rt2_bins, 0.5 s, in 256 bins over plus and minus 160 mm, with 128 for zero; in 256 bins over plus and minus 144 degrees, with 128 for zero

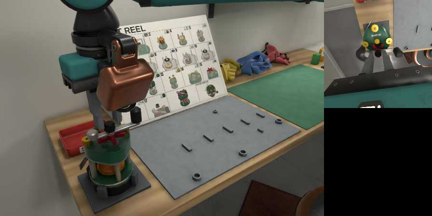R 784 336 178, 0 0 -100, -58 -82 0, 25. Camera 579 667 409, 26 -83 -49, -96 -29 -2

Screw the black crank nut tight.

0 127 129 124 128 128 146 198
